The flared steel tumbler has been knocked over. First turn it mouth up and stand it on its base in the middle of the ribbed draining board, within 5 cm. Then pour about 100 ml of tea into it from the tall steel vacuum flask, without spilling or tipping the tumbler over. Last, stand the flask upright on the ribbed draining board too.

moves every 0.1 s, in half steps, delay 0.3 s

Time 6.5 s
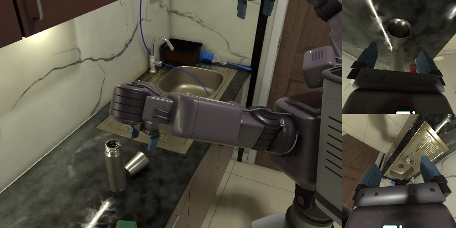C534 R571579523501600501407501463094e646574541 L469693487480596478572499430094e472608422

L481558484502496499500
L483556483
L483550485501498502500
L488544487501498502500
L492536490
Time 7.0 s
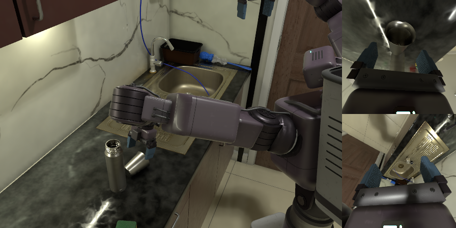C534 R571579523501600501407501463094e646574541 L465705483481596478574499433094e471611424

L494530491
L496522495
L497518497e500500511
hold
hold
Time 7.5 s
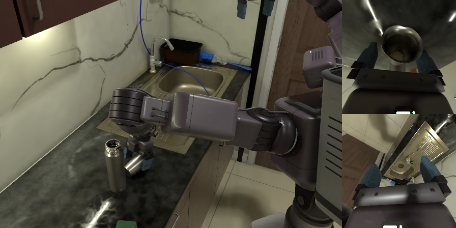C534 R571579523501600501407501463094e646574541 L463714481481596478574500433094e471614427

hold
L500500500500500500495
hold
hold
L500500500500500500495
hold
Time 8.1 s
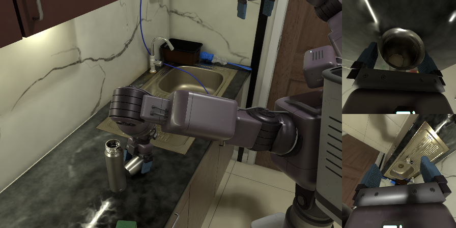C534 R571579523501600501407501463094e646573541 L463716480481596478574500433094e471614428

L500500500500500500495
hold
L500500500500500500495
hold
L500500500500500500495
